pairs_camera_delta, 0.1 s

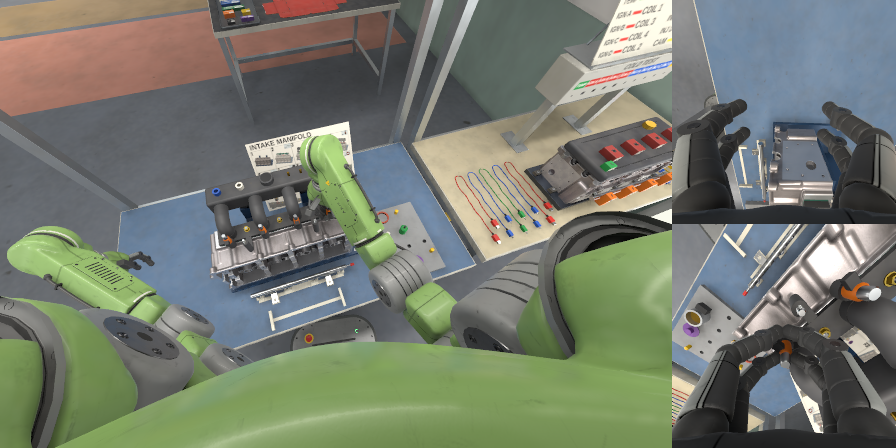R -29 -37 739, 1 44 90, -90 -39 20, 0, tips 18 -7 146, 18 6 146, -18 14 146, -18 -11 146. L -555 164 686, 0 45 89, -32 -84 43, 84, tips 18 50 146, 18 -50 147, -18 -50 147, -18 50 147. Base. Camera 924, 0 -45 -89

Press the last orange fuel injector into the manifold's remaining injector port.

R: position x=+0 y=+5 z=+8 rotation rx=+0.1 ry=-0.1 rz=+0.0 grip=+1 thumb thumb_x=+0 thumb_y=+2 thumb_z=-1 index index_x=+0 index_y=-4 index_z=-2 middle middle_x=+0 middle_y=-5 middle_z=-2 ring ring_x=+0 ring_y=+5 ring_z=-2 | L: position x=+0 y=+0 z=+0 grip=+1 thumb thumb_x=+0 thumb_y=+0 thumb_z=+0 index index_x=+0 index_y=+0 index_z=+0 middle middle_x=+0 middle_y=+0 middle_z=+0 ring ring_x=+0 ring_y=+0 ring_z=+0 | base forward=+0 left=+0 turn_left=+0.0
